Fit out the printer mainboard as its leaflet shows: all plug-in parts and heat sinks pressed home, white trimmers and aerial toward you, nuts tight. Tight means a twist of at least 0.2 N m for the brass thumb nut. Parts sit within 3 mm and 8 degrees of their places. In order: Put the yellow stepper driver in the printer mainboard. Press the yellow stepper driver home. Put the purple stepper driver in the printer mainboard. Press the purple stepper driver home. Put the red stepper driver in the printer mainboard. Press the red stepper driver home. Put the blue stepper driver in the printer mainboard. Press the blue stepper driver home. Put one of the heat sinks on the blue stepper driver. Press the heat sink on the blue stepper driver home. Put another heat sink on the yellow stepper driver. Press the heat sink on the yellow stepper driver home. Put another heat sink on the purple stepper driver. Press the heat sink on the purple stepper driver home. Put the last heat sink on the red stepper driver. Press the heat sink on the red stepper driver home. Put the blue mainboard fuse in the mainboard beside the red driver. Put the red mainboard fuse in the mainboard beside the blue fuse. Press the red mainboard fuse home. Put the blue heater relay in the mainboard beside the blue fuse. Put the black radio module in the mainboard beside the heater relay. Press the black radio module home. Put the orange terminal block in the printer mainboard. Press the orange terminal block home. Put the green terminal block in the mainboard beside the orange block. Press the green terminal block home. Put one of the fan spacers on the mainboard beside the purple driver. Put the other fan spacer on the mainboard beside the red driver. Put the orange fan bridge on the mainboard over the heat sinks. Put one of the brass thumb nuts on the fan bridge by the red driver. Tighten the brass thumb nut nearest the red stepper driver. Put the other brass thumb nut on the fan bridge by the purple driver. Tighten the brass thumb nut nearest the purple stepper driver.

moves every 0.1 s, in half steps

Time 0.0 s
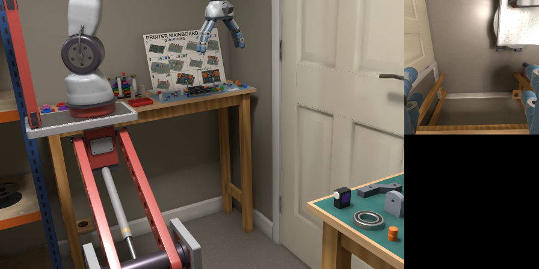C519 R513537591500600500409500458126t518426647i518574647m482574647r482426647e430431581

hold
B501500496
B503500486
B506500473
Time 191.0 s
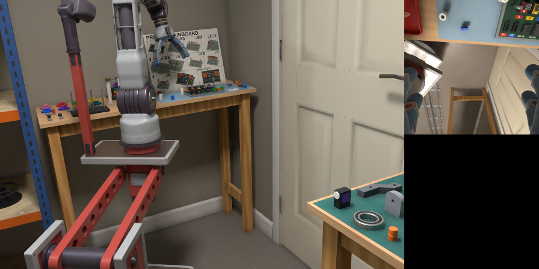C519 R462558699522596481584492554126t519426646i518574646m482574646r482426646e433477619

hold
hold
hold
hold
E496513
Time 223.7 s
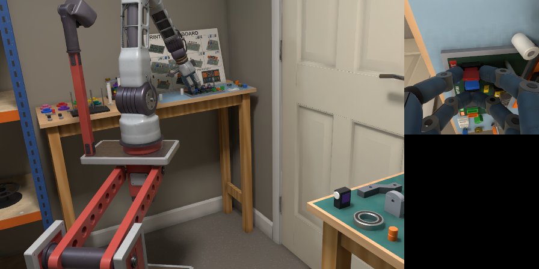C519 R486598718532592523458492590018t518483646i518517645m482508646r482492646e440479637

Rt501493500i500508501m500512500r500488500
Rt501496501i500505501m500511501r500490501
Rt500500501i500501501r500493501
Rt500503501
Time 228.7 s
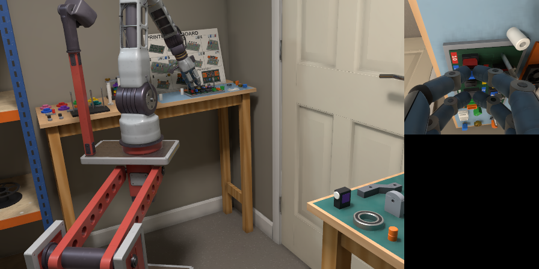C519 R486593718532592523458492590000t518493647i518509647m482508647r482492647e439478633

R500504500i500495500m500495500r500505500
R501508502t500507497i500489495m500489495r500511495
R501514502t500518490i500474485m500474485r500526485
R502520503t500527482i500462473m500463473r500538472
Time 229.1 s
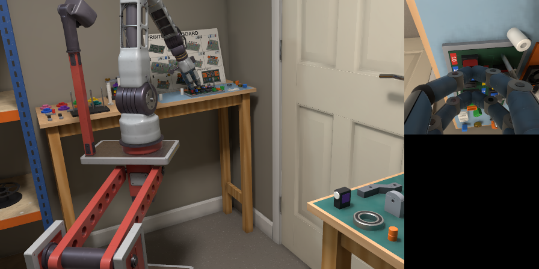C519 R486594719532592524458491590000t518496645i518506646m482505646r482495646e439478634

R502526503t501528482i500460471m500461471r500540470
R504526502r500539470
Ri500461472
R500514500
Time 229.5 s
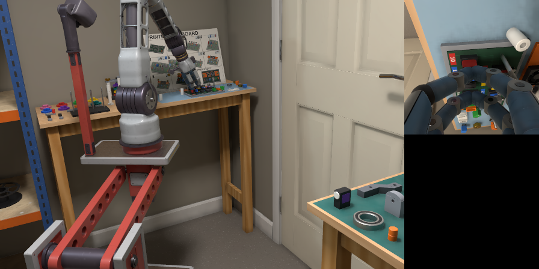C519 R486595719531592524457491590000t517497645i518506645m482505646r482496646e439479635

R498502497t501526483r500538471
R498500497t501518489i500471482m500472481r500528481
Rt501500498i500492495m500493495r500506495
Rt501488501i500509500m500510500r500490500
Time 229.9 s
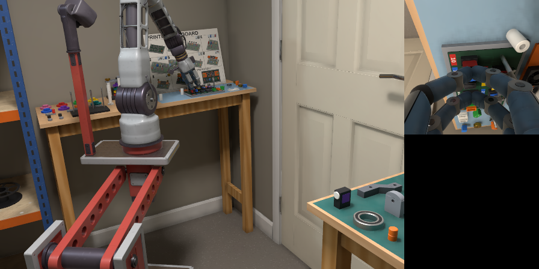C519 R486594719531592523458492590000t518495645i518506645m482506645r482494646e439479634

Rt500487502i500511501m500512501r500488501
Rt500489502
Rt500492502
Rt500498500
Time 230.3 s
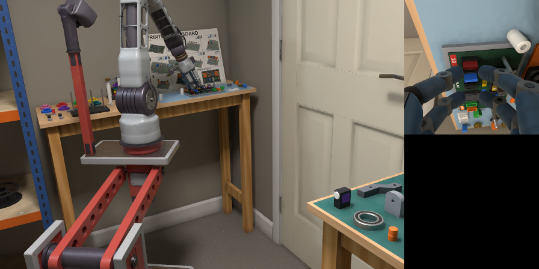C519 R486595718532592523458492590018t518482647i518516647m482517646r482484647e439479634

R500496500
R500484500t500501500
R500472500
R500478500
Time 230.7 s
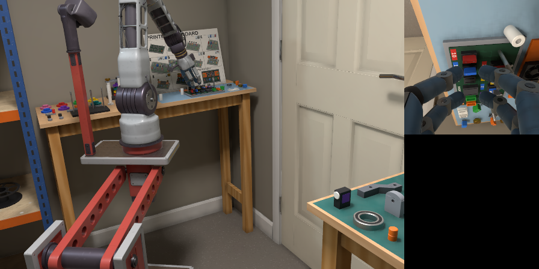C519 R486591718532592523458492590018t518483647i518517647m482517647r482483647e438478632

hold
hold
hold
R503488501500502500500t500497500i500504500m500503500r500497500
R509476504500506500500t500495500i500505500m500505500r500495500
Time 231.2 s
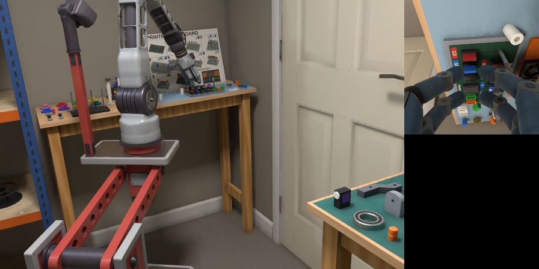C519 R486589718532592523458492590019t518483647i518518647m482518647r482483647e438478631

R532476511498516504500m500504500
R558486518496526505500
R575494522496532505500
R579498524496534505500
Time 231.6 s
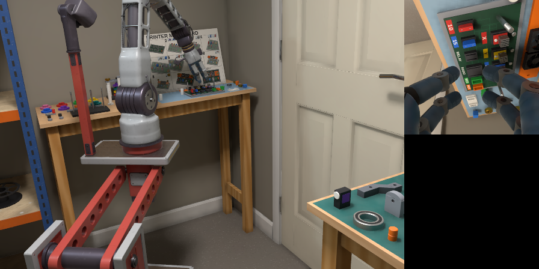C519 R497586722532593516474493596027t518478647i518521647m482521647r482478647e442479638

R580500523495534508500
R580500523495534508500
R580500523495536508500
R576500524499540506500
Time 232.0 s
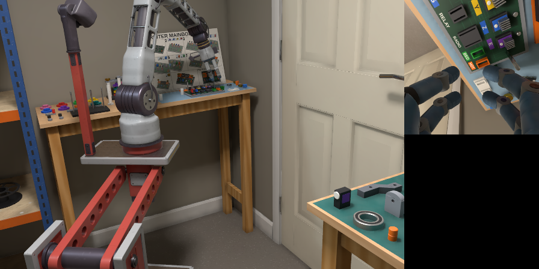C519 R514586727529596504501496600027t518478647i518522647m482521647r482478647e452485651

R547500516512564504500
R517500504524590501500
R500500500531604500500
R504502502529602501500
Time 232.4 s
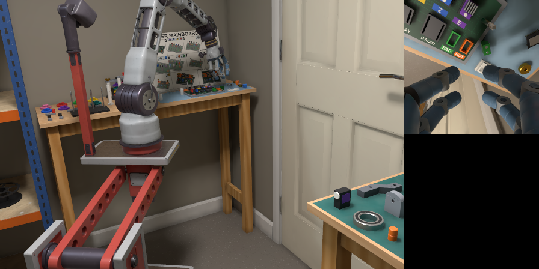C519 R520586728528596501558483580027t518478647i518522647m482521647r482478647e457487655

R531500509517574504500
R563500518503546505500
R576500521498534508500
R577500523496532509500
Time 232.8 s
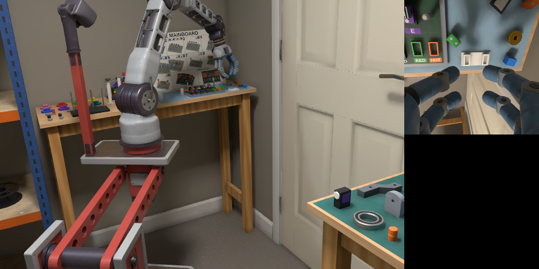C519 R531586732523597495587482547027t518478647i518522647m482521647r482478647e465493662

R579502522496532509500
R577510523496530509500
R565526518498528508500
R551542513497524507500
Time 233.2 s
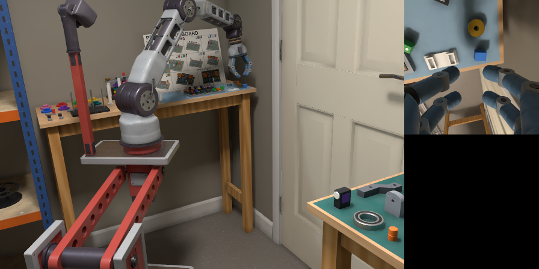C519 R547588736514598488596489526027t518478647i518522647m482521647r482478647e479506672

R527540509498514504500
R509532504
R501516502
hold
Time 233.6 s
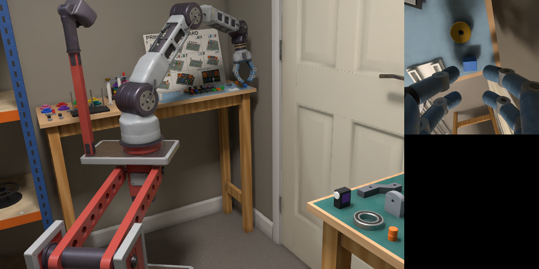C519 R550595737511598486598492520027t518478647i518522647m482521647r482478647e483512676

hold
hold
R499514498
R498526497
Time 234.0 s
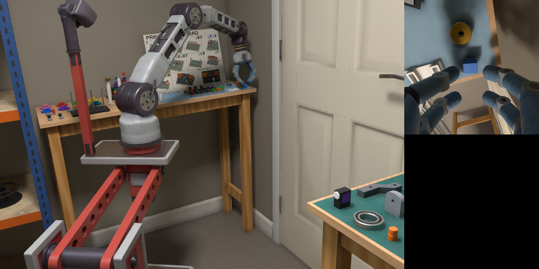C519 R550597737512598486598491520027t518478647i518522647m482521647r482478647e483512676

R499526498
R500516500t500502500i500498500m500498500r500502500
R500510500t500505500i500495500m500495500r500506500
Rt500505500i500495500m500495500
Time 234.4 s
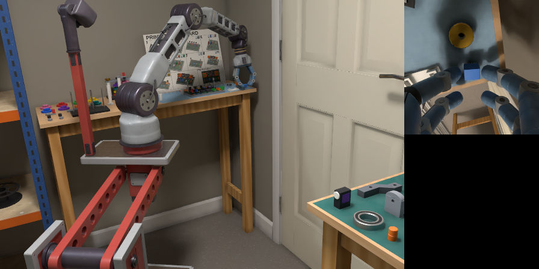C519 R550601737512598486598491520021t518482647i518519647m482519647r482482647e484512676

Rt500505500i500495500m500495500r500506500
Rt500505500i500495500m500495500r500506500
Rt500501500i500499500m500495500r500506500
Rm500495500r500506500
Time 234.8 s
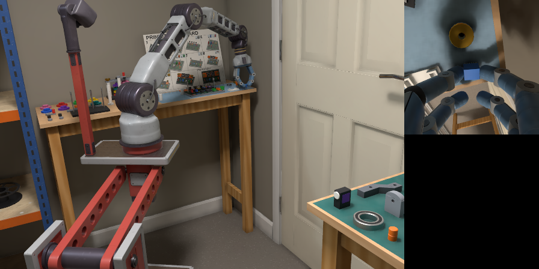C519 R550600737512598486598491520017t518484647i518517647m482513647r482488647e484512676

R500498500m500495500r500506500
R500486500m500495500r500506500
R496470498500496500500m500495500r500505500
R480462494503486501500i500498499r500502499
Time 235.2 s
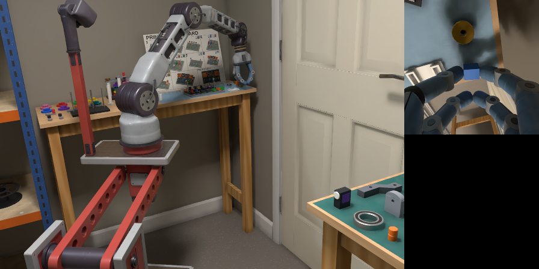C519 R549596736512598487597491522018t518484647i518517647m482508647r482494647e483511676

R461462491504476502500t500505498i500493497m500495497r500506497
R448472488507470503500t500509497i500488496m500490495r500510495
R441486485507466503500t500511496i500486495m500488493r500513493
R436494483507464503500i500486495
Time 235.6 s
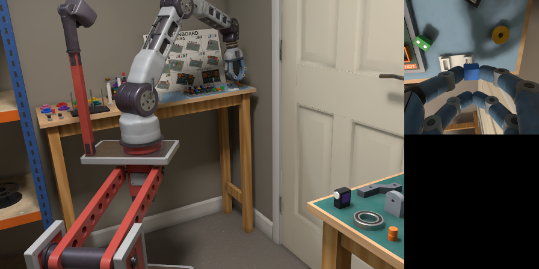C519 R538591734512599494590492544014t518485646i518516646m482507646r482495646e475501668

R436500483506464501500r500513494
R435500482506466501500r500512494
R438500484504460502500m500488495
R461498491498434501500
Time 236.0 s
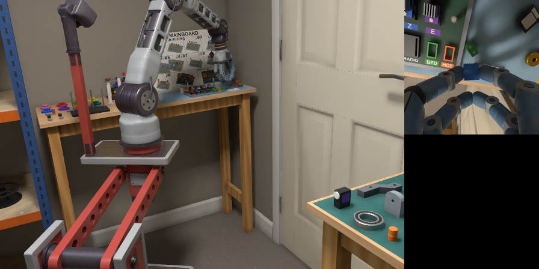C519 R524591730512599501572491569014t518485647i518515646m482507646r482496646e465492660

R486500497490406499500
R500500500487394498500
R496500498487396498500
R471500492494420499500
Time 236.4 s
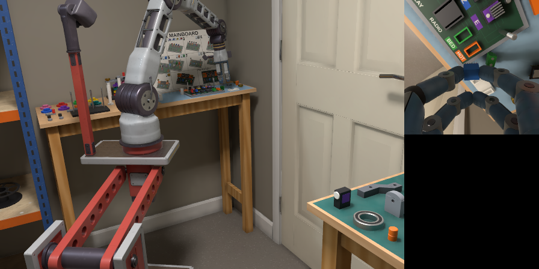C519 R523591730512599502505497600014t518485646i518515646m482507646r482496646e464491659

R444500485502446499500
R430500482506460499500
R430500482506464499500
R430502482506464499500
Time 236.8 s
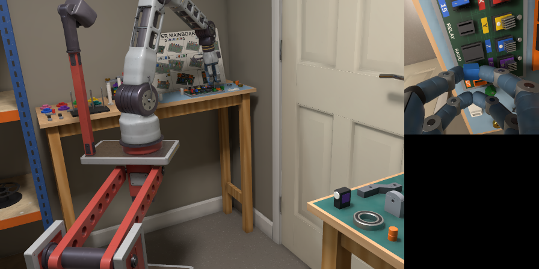C519 R508592726511599510474493596014t518485646i518515646m482507646r482496646e456486651

R434506484506466499500
R450510488503476498500
R469514491502486499500
R485510495
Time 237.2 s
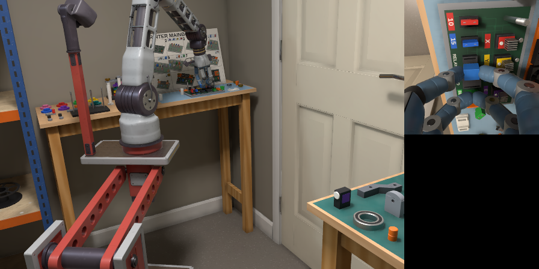C519 R498594724511598514459491591014t518485646i518515646m482507646r482496646e450483646

hold
hold
R500504500500500500500t500511495i500484494m500486493r500514493
R500508500t500514494i500480492m500483491r500518491
R500508500m500482491r500518490
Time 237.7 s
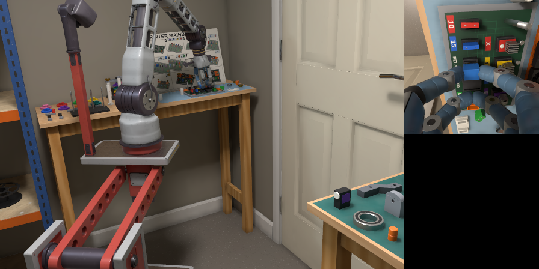C519 R498595724511598514459491591014t518486646i518515646m482507646r482496646e450483646

R500506500
R500506500
R500506500
R500504500
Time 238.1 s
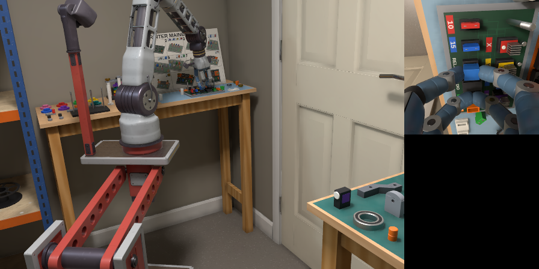C519 R498596724511598514459491591014t518486646i518515646m482506646r482496646e450483647

hold
hold
R500506500t500521490i500471485m500473484r500527483
R500508500t500526486i500464479m500467477r500533476
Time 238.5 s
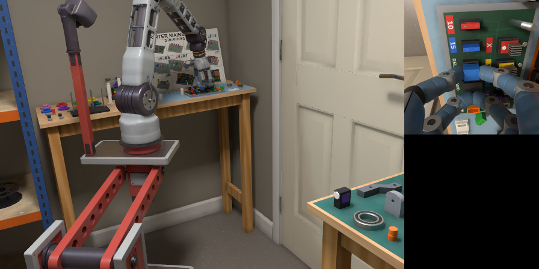C519 R498596724511598514459491591013t518486646i518515646m482506645r482496646e451483647

R500510500m500467477r500534476
R500512500i500464479m500467477
Ri500463479
hold
hold
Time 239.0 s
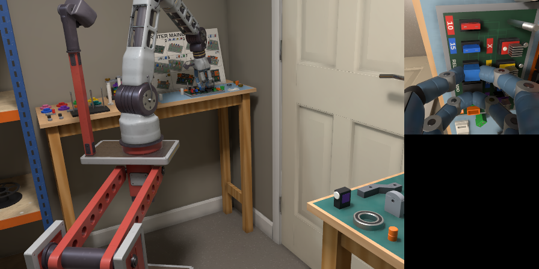C519 R498597724510598514459491591012t518487646i518515646m482506645r482496645e451483647

R500514500t500527485i500461476m500464474r500536473
R501518502t500528484i500460475r500537472
R501520502
R501522502
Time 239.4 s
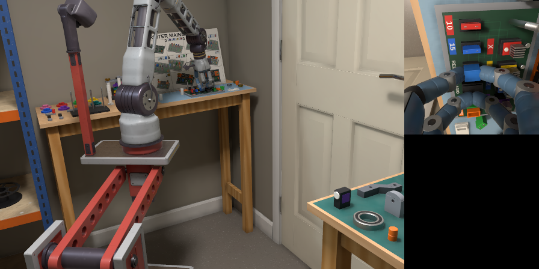C519 R498598724510598514459491591012t518487645i518515646m482506645r482497645e451483648

R500518500
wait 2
R498508501t500514494i500477490m500479489r500521488
R498502501t500499500i500499500m500499500r500501500
R500500500501500497500i500500501m500501500r500499500
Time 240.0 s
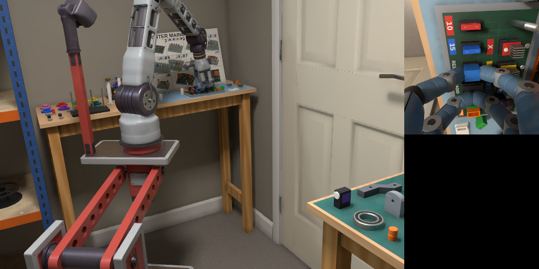C519 R498598724510598514459491591014t518486645i518516646m482507646r482496646e451483648

R500502500i500501500
Rt500500499m500500499r500500499
Ri500500499m500500499r500500499
Rt500496500i500504500m500504500r500496500
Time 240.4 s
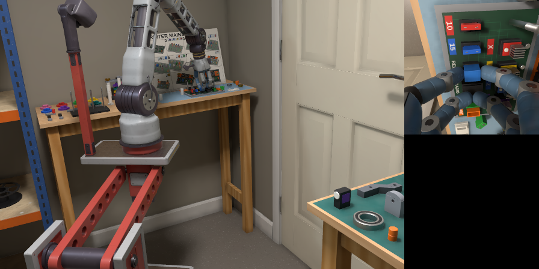C519 R498598724511598514459491591018t518484645i518518646m482509645r482494646e451483648

Rt501492501i500506500m500510501r500491501
Rt501492502m500511501r500487501
Rt500496501i500502500
Rt500500501i500499500
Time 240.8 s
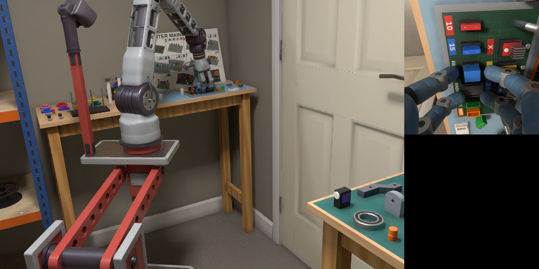C519 R498598724511598514459491591030t518477646i518523646m482519646r482482647e451483648

Rt500502500i500497500r500497500
Rt500503500
Rt500502500
hold
hold
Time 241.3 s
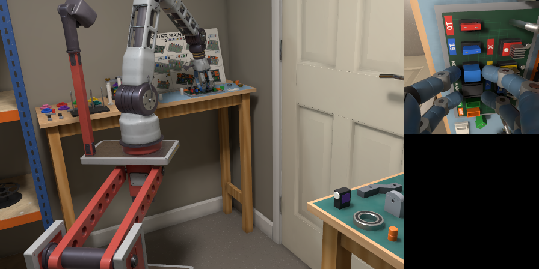C519 R498598724511598514459491591025t518480647i518520646m482520646r482480647e451483648

R500484500t500498500i500502500m500502500r500498500
R502466503500502500500t500495500i500505500m500506500r500495500
R512446516499510506500t500494500i500506500m500507500r500494500
R527440533496518509500i500505500m500505500r500495500
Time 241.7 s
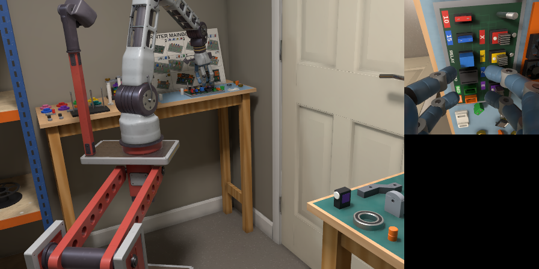C519 R500590726509599513464491593035t518474647i518525646m482526646r482475647e450483646

R545458554494524513500
R558482575493528516500t500499500
R566498584493530519500
R568500583493530519500
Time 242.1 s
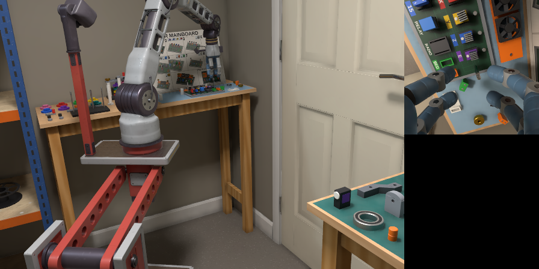C519 R512585742499600507485493599038t518473647i518527646m482527647r482473647e461491661

R568504583493530519500
R565508582494530518500
R556532571494526518500
R542552554493522516500
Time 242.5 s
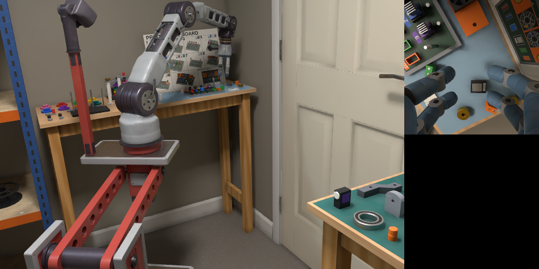C519 R525590758487599502507499600038t518473647i518527646m482527647r482473647e477510679

R525556529496514509500
R508542509
R500522500
R500508500
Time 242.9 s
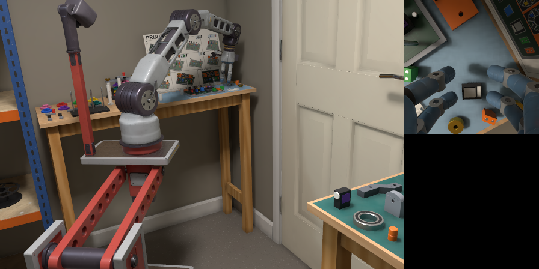C519 R527597760484599502511500599038t518473647i518527646m482527647r482473647e481518684

hold
hold
R502514499
R502528499
R500528500
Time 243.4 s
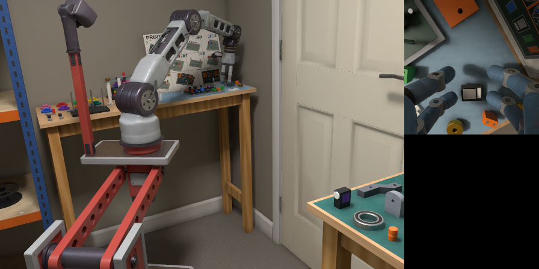C519 R527600760484599502511500599038t518473647i518527646m482527647r482473647e482519684

R500518500t500502500i500499500m500498500r500502500
R500510500t500505500i500495500m500495500r500505500
R500506500t500505500r500505500
Rt500505500i500495500m500495500r500505500
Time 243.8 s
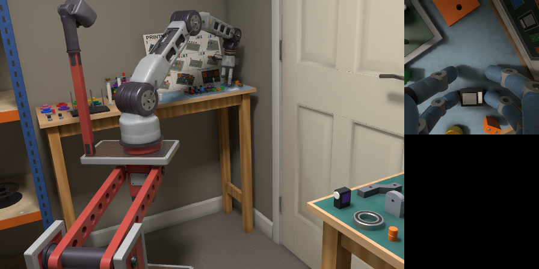C519 R527603760485599502511500599030t518477647i518524646m482523647r482477647e482519685

Rt500505500i500495500m500495500r500505500
Rt500505500i500495500m500495500r500505500
Rt500505500i500495500m500501500r500501500
Rt500505500i500495500m500501500
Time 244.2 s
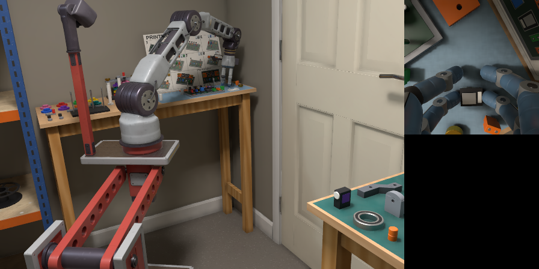C519 R527602760485599502511500599019t518483647i518518646m482521647r482478647e482519685

Rt500505500i500495500r500500499
Rt500505500i500495500
R500502500t500505500i500495500
R500500500t500505500i500495500
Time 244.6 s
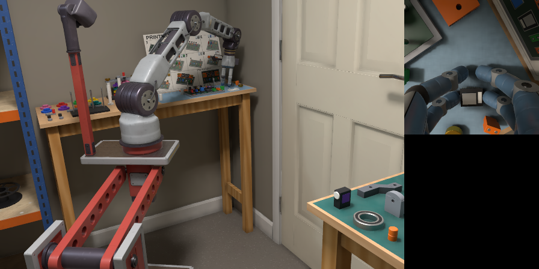C519 R527603760485599502511500599007t518490647i518512647m482522647r482477646e482519685

Rt500505500i500495500r500499500
R500498500t500505500i500495500
Rt500503500i500495500
Rt500503498i500496498m500494498r500505499
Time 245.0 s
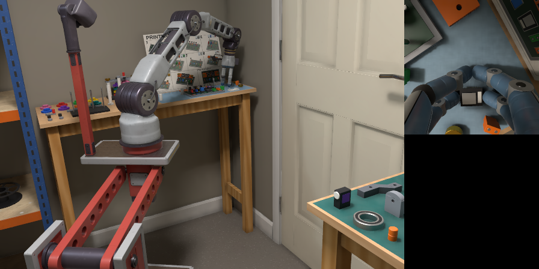C519 R527602760485599502511500599000t518494647i518508647m482522647r482476646e482519685

Rt500504498i500494497m500492498r500507499
Rt500502500i500496500m500499500r500500501
Rt500504499i500494498m500496499r500504499
Rt500504498
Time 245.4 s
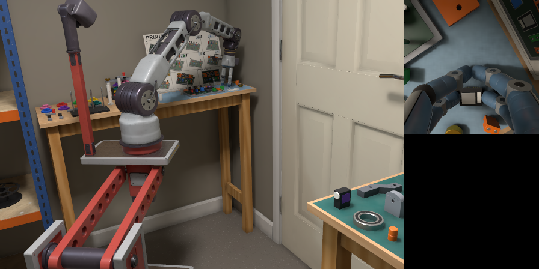C519 R527602760484599502511500599000t518495647i518507647m482520647r482477647e482519685

Rt500505497i500493496m500494498r500506498
R500490500t500505498i500493497
R500474500
R500450500499502498500
